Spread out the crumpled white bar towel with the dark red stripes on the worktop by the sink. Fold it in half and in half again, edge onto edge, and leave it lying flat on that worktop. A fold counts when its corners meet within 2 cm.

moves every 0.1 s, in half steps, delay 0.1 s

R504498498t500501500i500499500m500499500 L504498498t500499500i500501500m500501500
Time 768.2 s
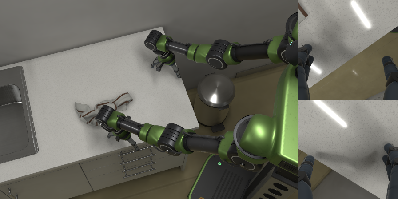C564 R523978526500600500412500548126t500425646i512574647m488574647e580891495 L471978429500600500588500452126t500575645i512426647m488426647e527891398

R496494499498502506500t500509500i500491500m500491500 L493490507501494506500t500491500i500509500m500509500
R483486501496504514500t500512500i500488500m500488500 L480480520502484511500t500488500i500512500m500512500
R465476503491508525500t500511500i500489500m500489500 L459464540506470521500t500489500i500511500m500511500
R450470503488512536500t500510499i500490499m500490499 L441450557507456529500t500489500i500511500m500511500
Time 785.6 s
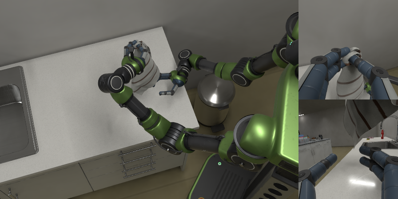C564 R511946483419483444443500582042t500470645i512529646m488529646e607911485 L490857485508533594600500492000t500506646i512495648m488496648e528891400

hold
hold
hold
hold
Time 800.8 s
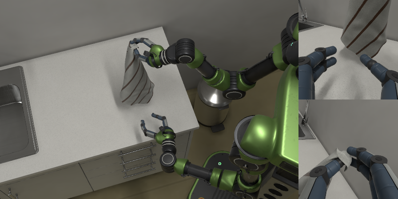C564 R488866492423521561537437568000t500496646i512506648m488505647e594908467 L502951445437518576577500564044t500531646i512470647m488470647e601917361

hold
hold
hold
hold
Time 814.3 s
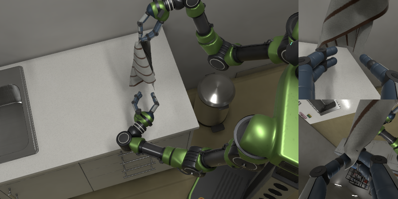C564 R496845488446561442582553480000t500497646i512506647m488505647e582893495 L498938469508501600598479492042t500530645i512472646m488472646e551911382

hold
hold
hold
hold
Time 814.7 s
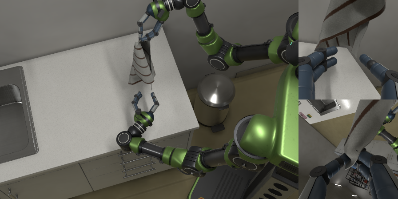C564 R496845488446561442582553480000t500497646i512506647m488505647e582893495 L498938469508501600598479492042t500530645i512472646m488472646e551911382

hold
hold
hold
hold
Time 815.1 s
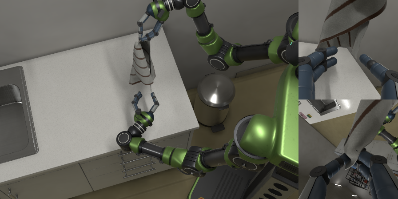C564 R496845488446561442582553480000t500497646i512506647m488505647e582893495 L498938469508501600598479492042t500530645i512472646m488472646e551911382

hold
hold
hold
hold
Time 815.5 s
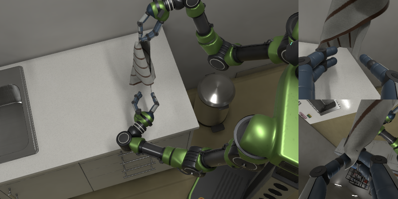C564 R496845488446561442582553480000t500497646i512506647m488505647e582893495 L498938469508501600598479492042t500530645i512472646m488472646e551911382

hold
hold
hold
hold
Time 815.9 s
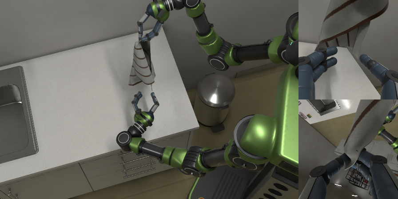C564 R496845488446561442582553480000t500497646i512506647m488505647e582893495 L498938469508501600598479492042t500530645i512472646m488472646e551911382

hold
hold
hold
hold
hold
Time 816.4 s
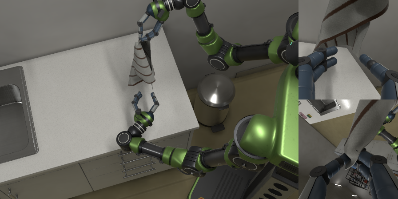C564 R496845488446561442582553480000t500497646i512506647m488505647e582893495 L498938469508501600598479492042t500530645i512472646m488472646e551911382

hold
hold
hold
hold
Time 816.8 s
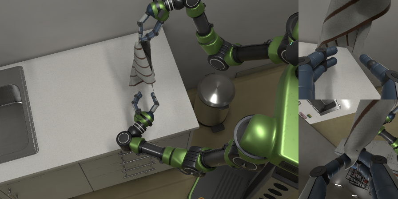C564 R496845488446561442582553480000t500497646i512506647m488505647e582893495 L498938469508501600598479492042t500530645i512472646m488472646e551911382

hold
hold
hold
hold
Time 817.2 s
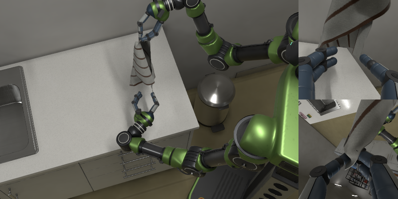C564 R496845488446561442582553480000t500497646i512506647m488505647e582893495 L498938469508501600598479492042t500530645i512472646m488472646e551911382

hold
hold
hold
hold
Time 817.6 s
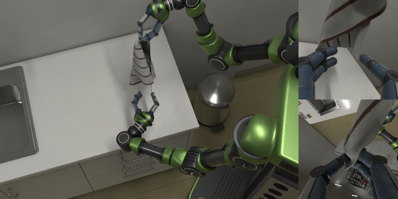C564 R496845488446561442582553480000t500497646i512506647m488505647e582893495 L498938469508501600598479492042t500530645i512472646m488472646e551911382

hold
hold
hold
hold
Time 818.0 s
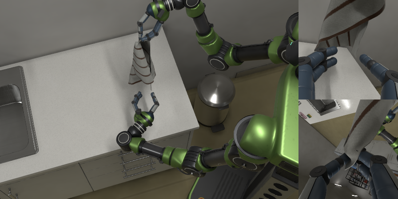C564 R496845488446561442582553480000t500497646i512506647m488505647e582893495 L498938469508501600598479492042t500530645i512472646m488472646e551911382

hold
hold
hold
hold
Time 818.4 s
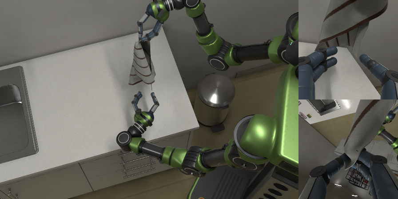C564 R496845488446561442582553480000t500497646i512506647m488505647e582893495 L498938469508501600598479492042t500530645i512472646m488472646e551911382

hold
L514496500501494506500
L527494503501490513500
L539494507501486520500
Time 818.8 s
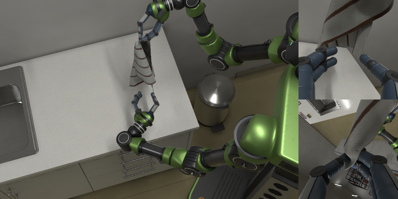C564 R496845488447561442582553480000t500497646i512506647m488505647e582893495 L499938470506501600598481494042t500530645i512472646m488472646e554912381

L542492513503484521500t500497500i500502500m500502500
L533494522502486516500t500494499i500503500m500503500
L521494530501492510500t500497500i500502500
L508498539t500493498i500505499m500504499
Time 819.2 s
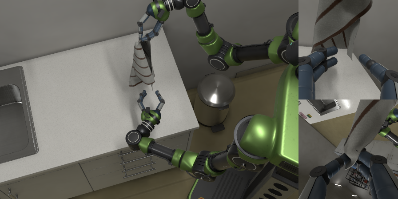C564 R497845488446561442582553480000t500497646i512506647m488505647e582893495 L505937472498500600600491502036t500527645i512473646m488473646e563915378

L503498543t500501500i500500501m500500501
L501500542
L501498534m500499501
L503498521t500502501
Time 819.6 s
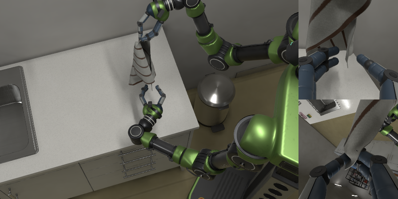C564 R496845488447561442582553480000t500497646i512506647m488505647e582893495 L505937480497500600600493503035t500526645i512474647m488474647e561914381

hold
hold
Lt500496500i500505500m500505500
Lt500495500i500506500
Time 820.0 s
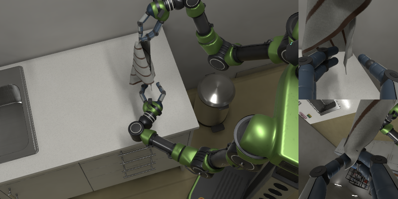C564 R496845488446561442582553480000t500497646i512506647m488505647e582893495 L505937482497500600600493503037t500527646i512474647m488474647e560914382

Lt500495500i500506500m500505500
Lt500495500i500506500m500505500
Lt500495500i500506500m500505500
Lt500495500i500506500m500505500
